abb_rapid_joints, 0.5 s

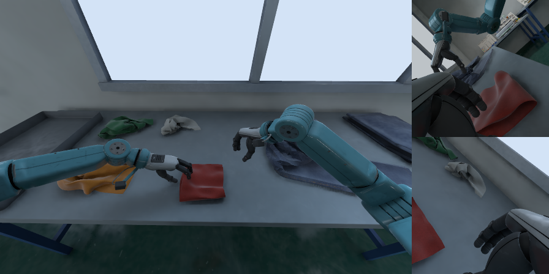R joints 65 38 -45 112 53 -82 38, 551 -130 93, -6 16 -99, 94 34 0, 42, tips 15 18 124, 21 75 125, 4 75 125. L joints 86 52 -93 102 136 -34 -73, 485 89 31, 4 -42 -91, -8 90 -42, 41, tips 15 -19 124, 21 -74 125, 4 -75 125. Torso joints 205. Base. Head 0 40. Camera 197 0 468, 77 0 -64, 0 -100 0
T_ROB_R: MoveAbsJ [65.4,37.6,-45.2,112.0,52.9,-82.2,38.0], vmax, fine, tool0;
T_ROB_R: g_MoveTo 41.7;
T_ROB_R: Set_thumb [15.2,18.4,124.1];
T_ROB_R: Set_index [20.9,74.9,125.2];
T_ROB_R: Set_middle [4.1,75.4,125.1];
T_ROB_L: MoveAbsJ [85.6,51.9,-93.3,101.7,136.2,-33.8,-72.7], vmax, fine, tool0;
T_ROB_L: g_MoveTo 40.7;
T_ROB_L: Set_thumb [15.0,-18.8,124.3];
T_ROB_L: Set_index [21.0,-74.4,125.3];
T_ROB_L: Set_middle [4.0,-74.6,125.3];
Set_torso [205.4];
Set_base [0.0,0.0,0.0];
Set_head [0.0,40.0];

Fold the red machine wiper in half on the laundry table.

T_ROB_R: MoveAbsJ [65.5,37.7,-45.1,112.1,53.0,-82.3,38.1], vmax, fine, tool0;
T_ROB_R: Set_thumb [15.2,18.1,124.1];
T_ROB_R: Set_index [20.9,75.0,125.1];
T_ROB_R: Set_middle [4.1,76.0,125.2];
T_ROB_L: MoveAbsJ [88.1,48.9,-96.2,101.8,135.9,-30.7,-70.6], vmax, fine, tool0;
T_ROB_L: g_MoveTo 41.2;
T_ROB_L: Set_thumb [15.1,-18.2,124.3];
T_ROB_L: Set_index [21.0,-75.4,125.3];
T_ROB_L: Set_middle [3.9,-74.7,125.3];
Set_torso [204.3];
Set_base [0.1,0.0,0.0];
